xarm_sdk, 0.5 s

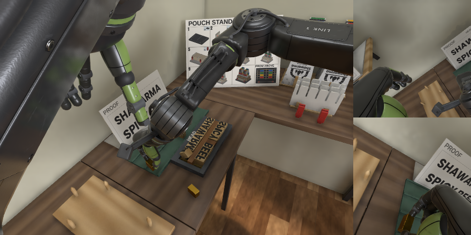R 510 10 68, -6 1 -100, 97 -25 -6, 13, tips 15 27 124, 15 67 125, 7 43 67, -9 40 59, -21 40 54. L 448 118 354, 0 0 -100, -100 0 0, 96, tips 15 12 123, 21 -106 124, 4 -106 125, -13 -107 122, -28 -104 102. Base. Camera 240 256 514, 44 -63 -64, -85 -52 -7
right.set_servo_cartesian([510.3, 9.6, 68.5, -176.7, 0.0, 75.4])
right.set_gripper_position(113)
right.move_thumb(15.2, 27.3, 123.9)
right.move_index(14.8, 66.8, 125.1)
right.move_middle(6.8, 43.5, 67.1)
right.move_ring(-9.5, 40.0, 59.2)
right.move_little(-21.0, 40.2, 53.7)
left.set_servo_cartesian([447.9, 118.1, 354.0, 180.0, 0.0, -90.0])
left.set_gripper_position(850)
left.move_thumb(15.0, 12.0, 123.1)
left.move_index(21.1, -105.7, 124.2)
left.move_middle(4.0, -106.2, 125.3)
left.move_ring(-12.6, -106.9, 121.5)
left.move_little(-28.2, -104.4, 102.2)
base.move(0.0, 0.0, 0.0)

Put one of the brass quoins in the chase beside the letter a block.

right.set_servo_cartesian([465.1, -65.7, 61.4, -176.9, 0.1, 87.7])
right.set_gripper_position(0)
right.move_thumb(16.3, 43.9, 119.1)
right.move_index(17.4, 49.9, 120.2)
right.move_middle(6.9, 44.0, 63.9)
right.move_ring(-10.0, 41.4, 56.6)
right.move_little(-21.2, 41.2, 51.4)
left.set_servo_cartesian([447.5, 116.3, 352.4, 179.9, 0.0, -90.0])
base.move(0.0, -0.1, 0.0)
